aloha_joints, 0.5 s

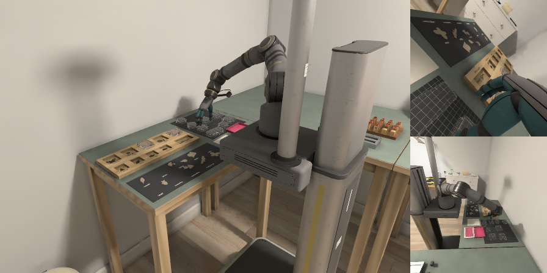R joints 56 67 49 83 -11 60 -109, 480 -69 59, 2 2 -100, -4 100 2, 63, tips 13 1 105, 17 77 106, 3 77 105. Torso joints 594. Base. Camera -387 836 584, 62 -65 -44, -73 -69 -2
[0.972, 1.162, 0.861, 1.453, -0.195, 1.044, -1.895, 0.78, 0.013, 0.001, 0.105, 0.017, 0.077, 0.106, 0.003, 0.077, 0.105, 0.594, 0.000, 0.000, 0.000]

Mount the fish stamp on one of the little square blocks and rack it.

[1.089, 1.242, 0.800, 1.264, -0.232, 1.240, -2.089, 0.78, 0.013, 0.001, 0.105, 0.017, 0.077, 0.105, 0.003, 0.077, 0.105, 0.594, 0.000, 0.000, 0.000]
